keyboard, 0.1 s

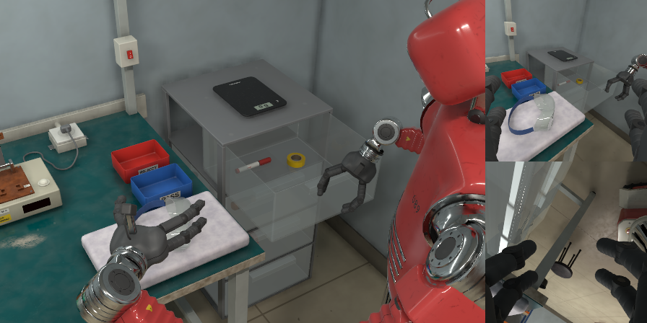R 271 1017 1243, -52 84 -17, 81 42 -42, 60, tips 18 -37 146, 18 39 146, -18 39 146, -18 -39 146. L -134 703 813, 20 15 97, 98 -11 -19, 126, tips 18 74 147, 18 -74 147, -18 -74 147, -18 74 147. Camera 1779, 1 59 81, 100 -2 0

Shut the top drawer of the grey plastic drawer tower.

R> a14 f1 w21 i2 e1 z3
